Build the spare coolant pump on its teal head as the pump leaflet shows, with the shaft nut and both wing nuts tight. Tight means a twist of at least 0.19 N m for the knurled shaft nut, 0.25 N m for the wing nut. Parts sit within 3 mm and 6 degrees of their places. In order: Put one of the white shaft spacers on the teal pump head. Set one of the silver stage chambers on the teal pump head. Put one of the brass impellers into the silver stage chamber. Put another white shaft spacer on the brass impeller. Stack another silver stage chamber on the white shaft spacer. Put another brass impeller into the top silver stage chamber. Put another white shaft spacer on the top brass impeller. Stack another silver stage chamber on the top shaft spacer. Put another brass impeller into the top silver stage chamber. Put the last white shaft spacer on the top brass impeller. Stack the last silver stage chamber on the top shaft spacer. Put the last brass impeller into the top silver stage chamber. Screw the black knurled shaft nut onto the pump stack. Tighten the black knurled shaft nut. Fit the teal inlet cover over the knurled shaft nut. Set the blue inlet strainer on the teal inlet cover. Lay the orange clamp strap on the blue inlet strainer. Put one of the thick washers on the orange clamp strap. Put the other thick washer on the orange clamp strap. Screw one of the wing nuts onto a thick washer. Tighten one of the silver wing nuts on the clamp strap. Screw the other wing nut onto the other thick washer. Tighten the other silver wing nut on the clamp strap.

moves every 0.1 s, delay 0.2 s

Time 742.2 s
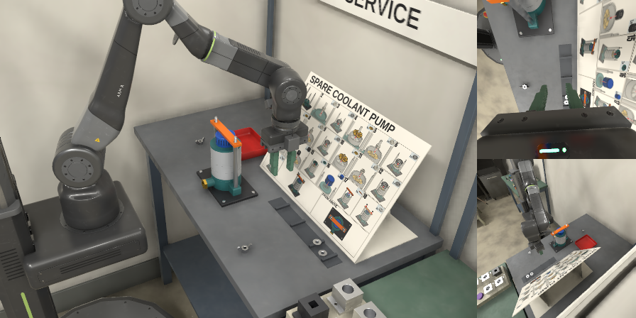C533 R536676502500600500589500545036e462566508

R529529470
R526531471
R522532474
R516527481
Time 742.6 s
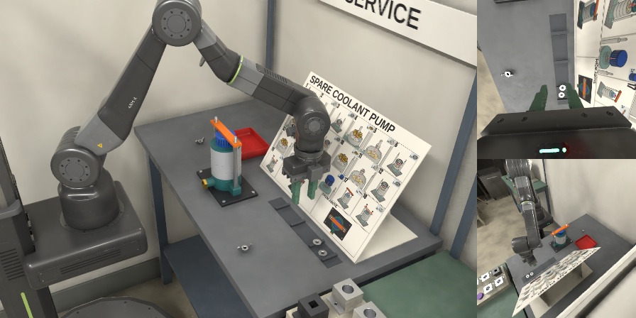C533 R549689489499600500589500545036e477577502

R509521489
R503514496
R501508499
R500504500
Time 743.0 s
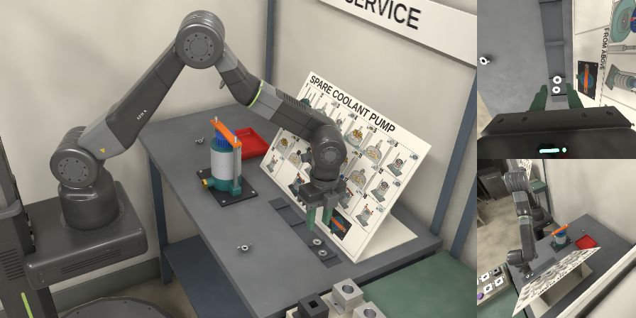C533 R555700481500600500589500545036e485584499

hold
R499500500
hold
hold
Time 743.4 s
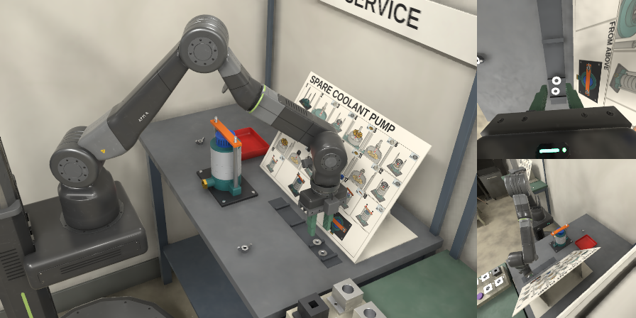C533 R556702481500600500589500545036e486585499

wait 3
R498498501
hold
hold
R499499501
hold
R499500501
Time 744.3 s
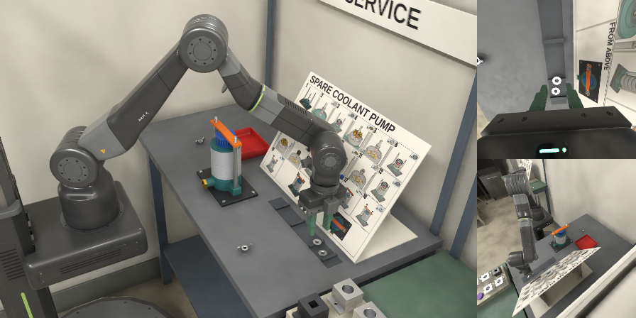C533 R555702481500600500589500545036e486585499

R499504500
R499509500
R499514500
R499517501
R498516501
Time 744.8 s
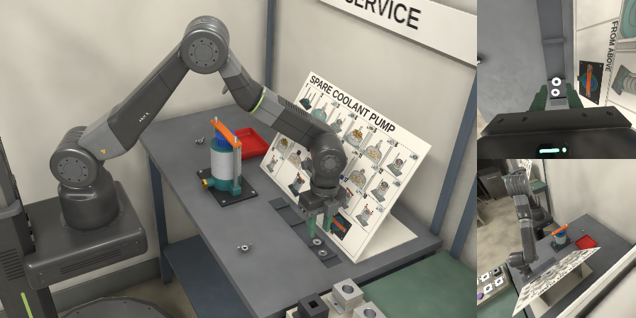C533 R556705481500600500589500545036e487587499

R498512500
R498508500
R499504500
R499501500
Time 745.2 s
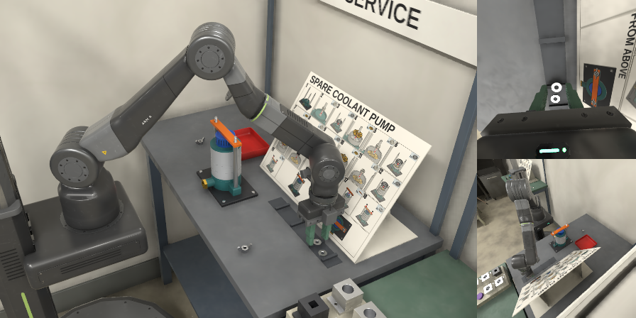C533 R555712481500600500589500545036e490590499

hold
hold
R499500500500500500464
hold
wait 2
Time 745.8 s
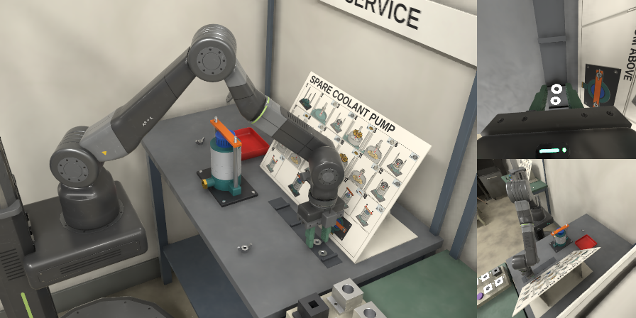C533 R555713481500600500589500545036e490590499

R499500501
hold
R499496501
R498488502
R492477508
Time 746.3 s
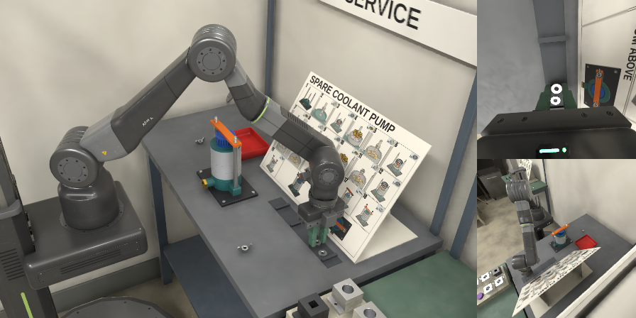C533 R555712481500600500589500545021e490590499

R484466517500498500500
R477460524500496500500
R471461528500494500500
R469463529500493500500
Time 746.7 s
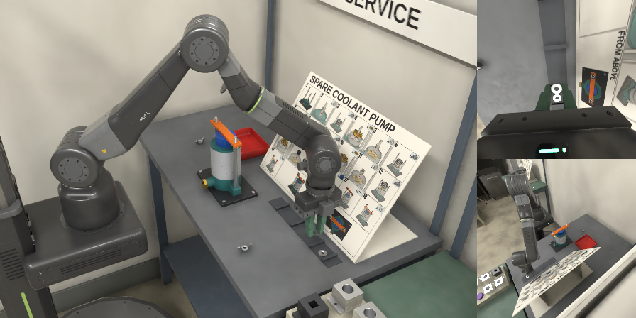C533 R551701486500600500588500547021e481580503

R469464529500493500500
R468465529500493501500
R466466531500493501500
R465467533500493500500
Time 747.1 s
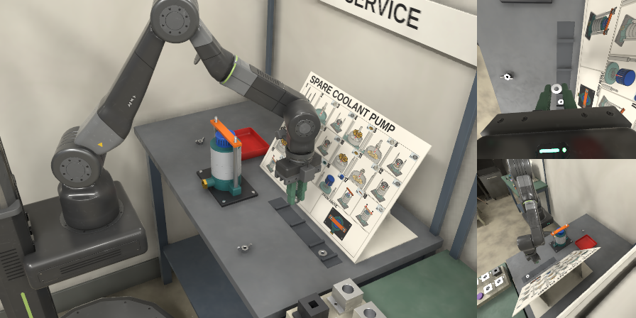C533 R538686499501600500583500555021e464567508

R464469533500492500500
R464470533500492501500
R465472533501493501500
R465473533501493500500
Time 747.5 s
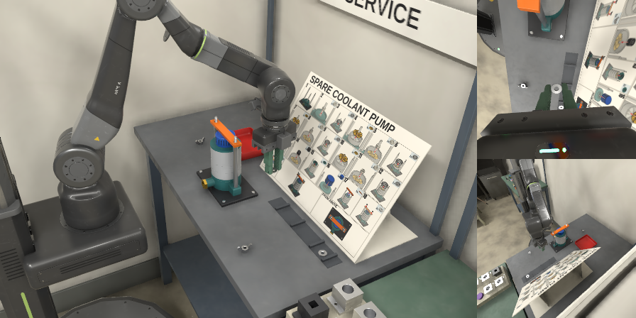C533 R524672513501600499576500565021e446558512

R465474533500494500500
R468480530500496501500
R473490525500497501500
R482499517
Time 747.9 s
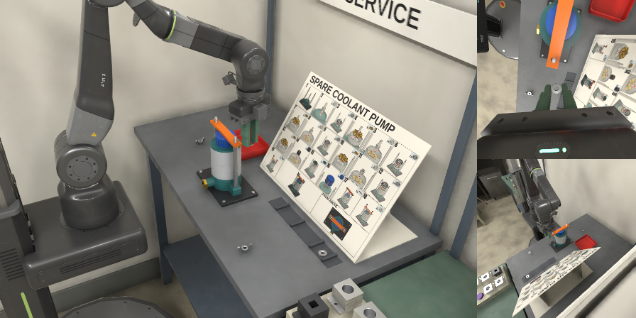C533 R509660527501600499570500571021e430553512

R492504508
R498506501
R500505499
hold
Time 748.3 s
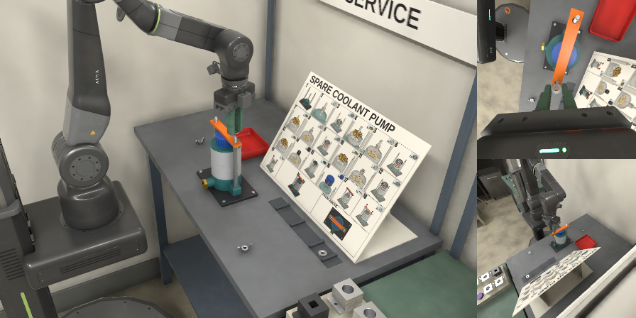C533 R502660533500600499569500573021e427553512

R499500500
hold
hold
hold
hold
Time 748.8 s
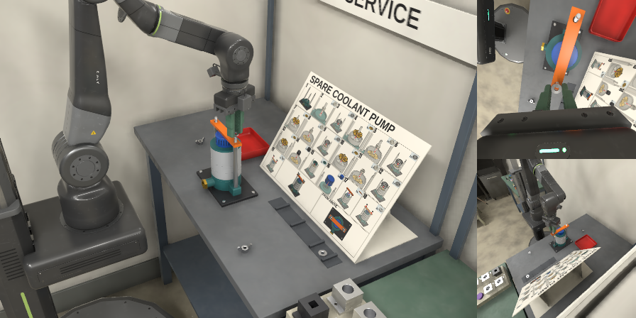C533 R502661533500600500569500573021e427553513

hold
R500500499
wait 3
R500504500
R501508500
R501510500
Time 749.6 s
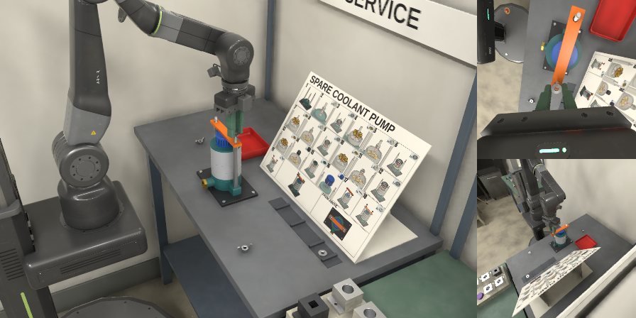C533 R503662533500600500569500573021e428553513

R500510500
R500510499
R500507499
R500503499
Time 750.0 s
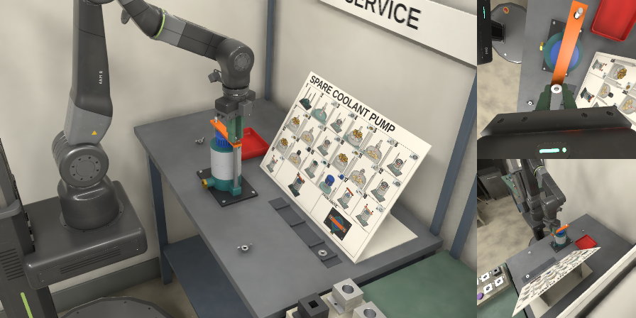C533 R503666533500600500569500573021e430554514

hold
hold
R500501499500500500515
hold
hold
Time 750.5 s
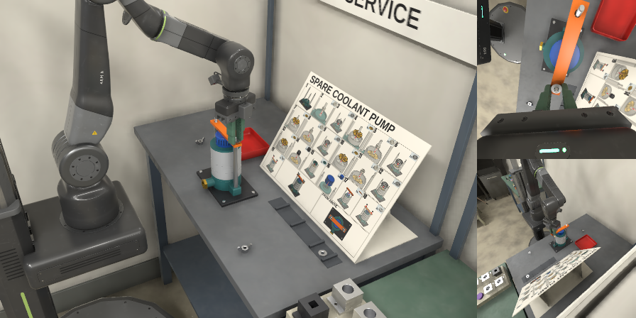C533 R503667533500600500569500573021e431554514

hold
hold
hold
R499495500
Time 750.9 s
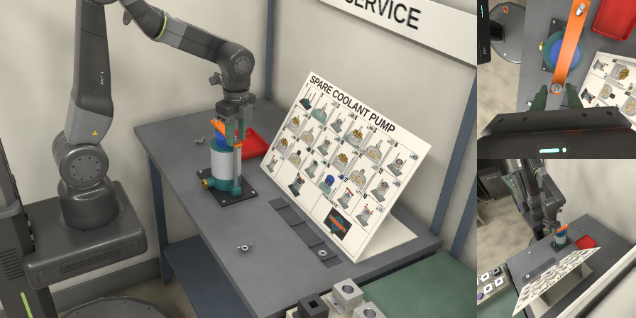C533 R503668533500600500569500573036e431554514

R499489501
R505488494
R517493481500501500500
R527502471500503500500
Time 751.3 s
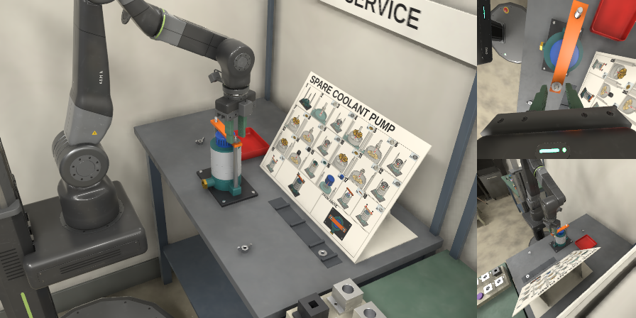C533 R504664532500600500569500573036e430553513

R532510467500504500500
R533515465500505500500
R533518464500506499500
R533519465500507499500
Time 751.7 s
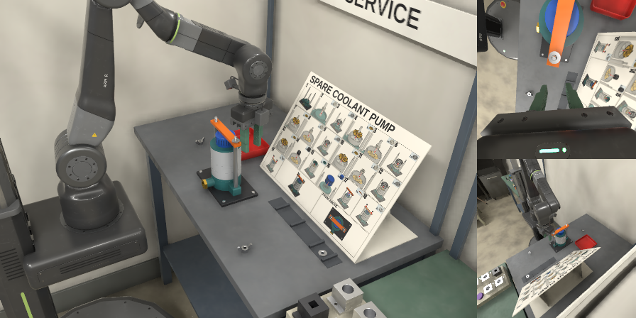C533 R517668519500600500573500569036e441557512

R533519466500507500500
R532519466500507500500
R531519465499507499500
R531519464499507499500
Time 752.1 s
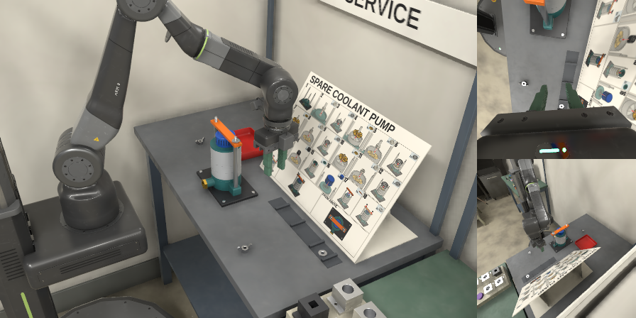C533 R531676503499600501579500561036e457563509

R530521465500507499500
R530523466500507499500
R529524467499506500500
R528526469499506500500
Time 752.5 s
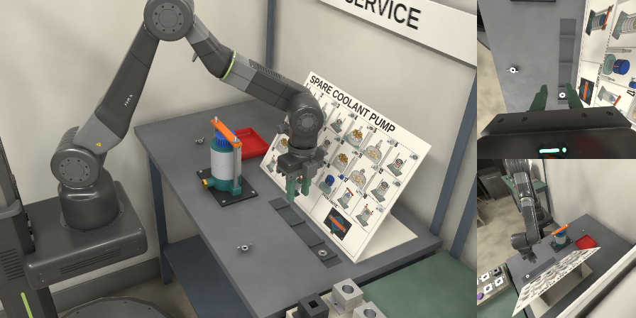C533 R545686488500600501585500552036e472572503

R527528471500505499500
R521527476500503499500
R512523485500502499500
R505516493
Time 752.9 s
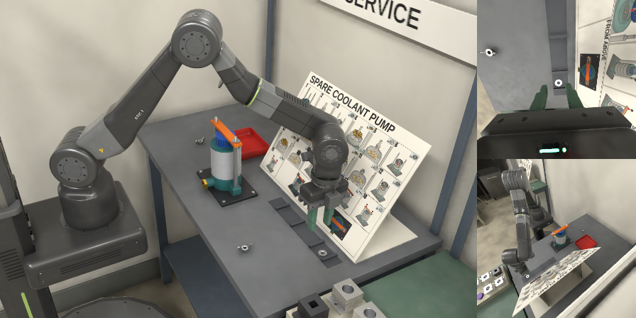C533 R557698475499600500589500546036e485584496

R501510497
R500505499
R499502500
R499501500
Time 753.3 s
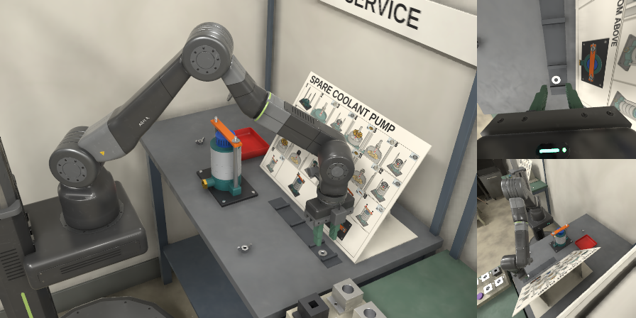C533 R558703473500600500589500545036e488588495

hold
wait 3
R498499501
R498498502
hold
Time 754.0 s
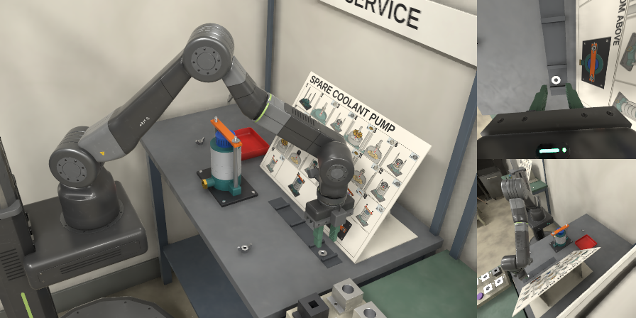C533 R558704473500600500589500545036e488588495

hold
hold
R498505500
R498511501
R498516501
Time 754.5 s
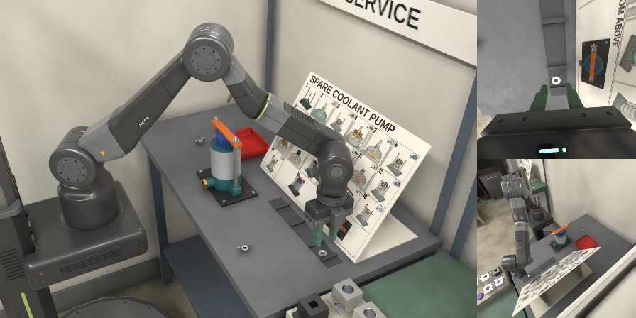C533 R558704473500600500589500545036e488588495

R499518502
R499515501
R498511500
R498508500
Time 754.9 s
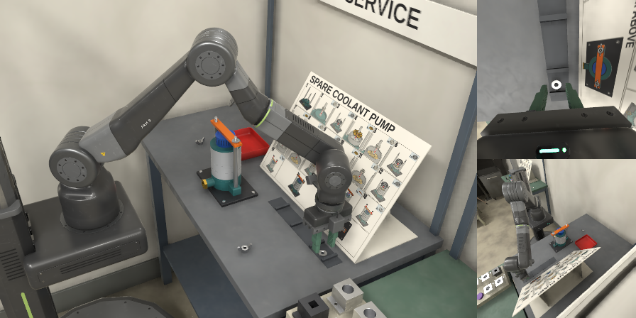C533 R558711474500600500589500545036e491592495

R498505500
hold
hold
R499500500500500500464
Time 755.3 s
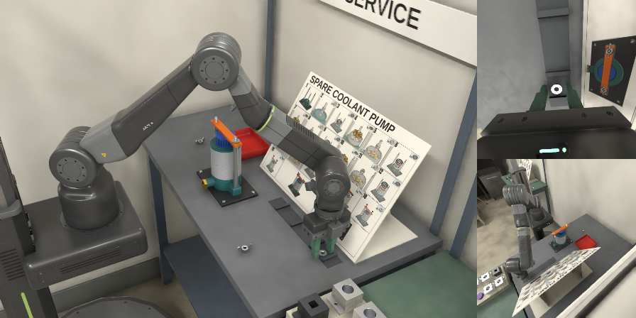C533 R558714473500600500589500545036e492593495

hold
hold
hold
hold
hold
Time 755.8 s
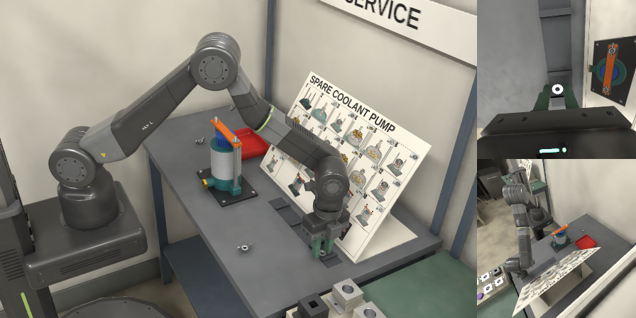C533 R557714473500600500589501545021e492593495

R500499502
R499494502
R496485504
R489474513
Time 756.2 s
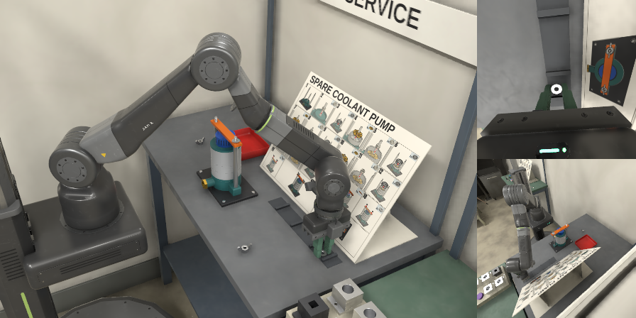C533 R558714474500600500589500545021e492593495

R481467523500499500500
R476464530499497500500
R473465533500496500500
R471467534500496501500
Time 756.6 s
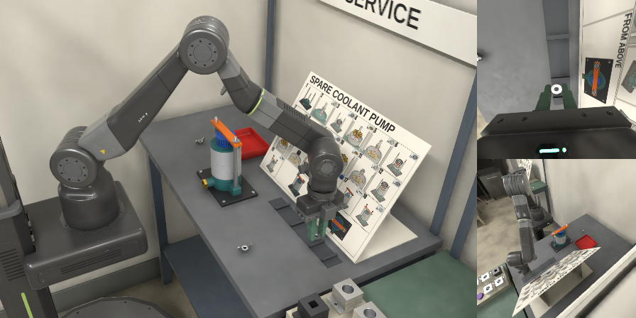C533 R551701482501600500588499547021e483582500

R471468534500496501500
R472469535500495500500
R471470535500495500500
R471471535501495501500
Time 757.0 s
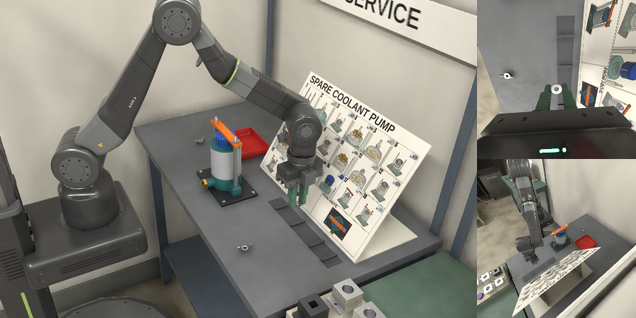C533 R539687497501600500585500553021e468570507

R471471536501495501500
R470470536500495500500
R469470536500495500500
R469473536500495500500
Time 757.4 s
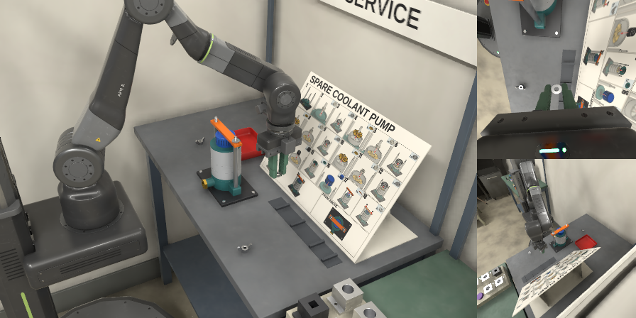C533 R527675513501600500581500559021e452561512

R470476535501496501500
R470477536501496501500
R471477537500495500500
R469478538500495500500
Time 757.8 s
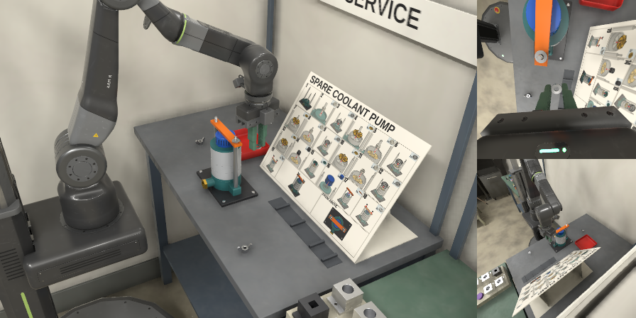C533 R514664529500600500577500564021e437555514

R468479539501495501500
R467482539501495501500
R466487540500496500500
R467495540500497500500
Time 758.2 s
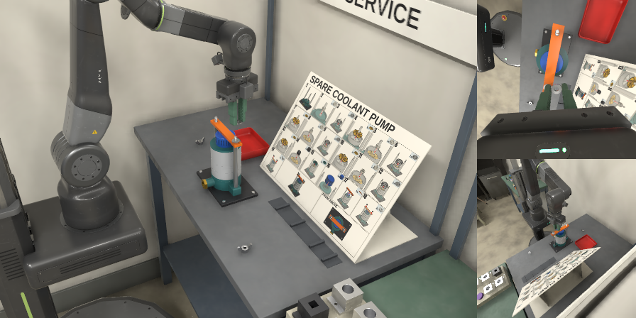C533 R501655546500600500572500570021e425553514

R471503538501497501500
R480513527
R489519514
R496517505
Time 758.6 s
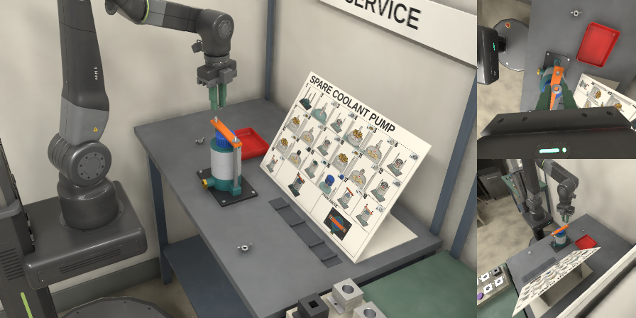C533 R489656561500600500569500573021e421552517

R500510501
R501505500
hold
R500501499
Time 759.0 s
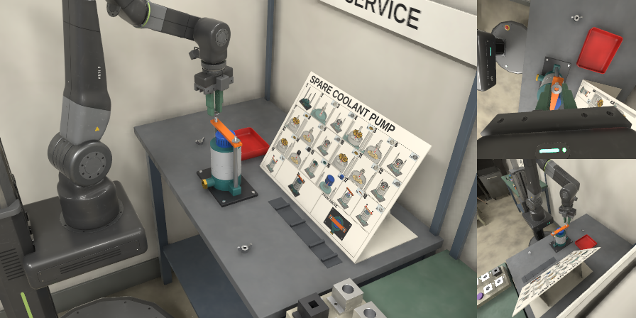C533 R488661563500600500569500573021e423553519

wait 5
R500500499
hold
hold
hold
